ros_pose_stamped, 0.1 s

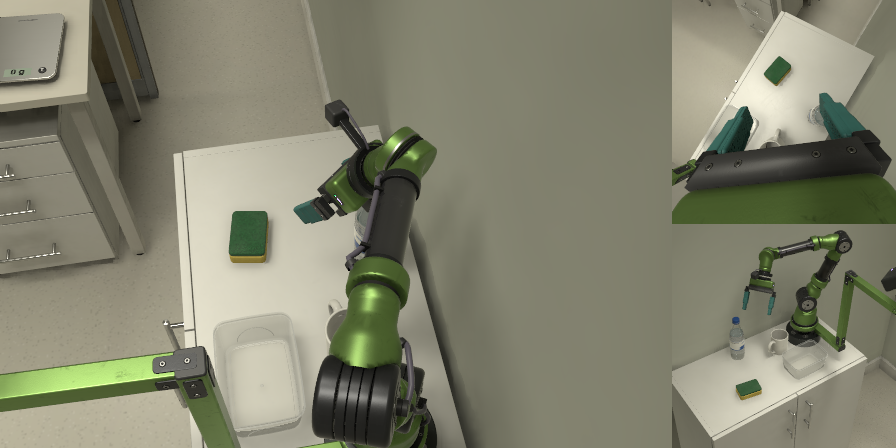R 280 28 1096, 47 35 -81, 64 -77 4, 94. Camera -350 119 1939, 56 -9 -82, -17 -99 -1
pose: {position: {x: 0.2804, y: 0.0277, z: 1.0957}, orientation: {x: -0.893, y: -0.328, z: -0.295, w: 0.088}}
gripper: {position: 0.0940}

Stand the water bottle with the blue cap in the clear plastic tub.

pose: {position: {x: 0.2920, y: -0.0055, z: 1.0753}, orientation: {x: -0.932, y: -0.195, z: -0.300, w: 0.051}}
